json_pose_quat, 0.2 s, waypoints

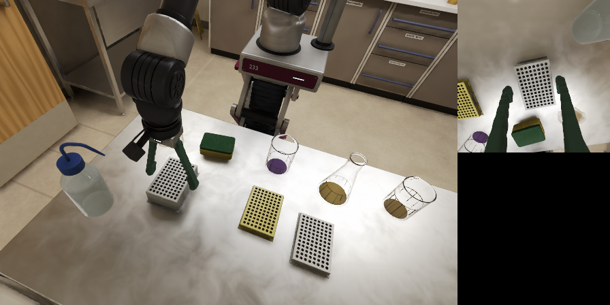R 674 -97 939, 0 0 -100, 3 -100 0, 96. Camera 946 111 1409, -64 -18 -75, -35 93 7
{"arm": {"position": [0.674, -0.097, 0.939], "rotation": [0.002, 1.000, 0.016, -0.002], "gripper": 0.096}}

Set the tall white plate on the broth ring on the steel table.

{"arm": {"position": [0.673, -0.097, 0.924], "rotation": [0.002, 1.000, 0.016, -0.001]}}
